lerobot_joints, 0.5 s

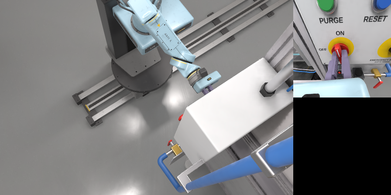R joints 59 28 59 123 160 54 -45, 637 -90 1196, 100 1 0, 1 -98 19, 10. Torso joints 530. Camera 798 -488 2297, -26 17 -95, 55 84 0
{"j1.pos": 59.2, "j2.pos": 27.6, "j3.pos": 58.5, "j4.pos": 122.6, "j5.pos": 160.2, "j6.pos": 54.3, "j7.pos": -44.8, "grip.pos": 14, "t1.pos": 529.8}

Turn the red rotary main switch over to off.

{"j1.pos": 50.4, "j2.pos": 22.3, "j3.pos": 46.0, "j4.pos": 122.6, "j5.pos": 156.5, "j6.pos": 55.1, "j7.pos": -73.1, "grip.pos": 0, "t1.pos": 530.6}
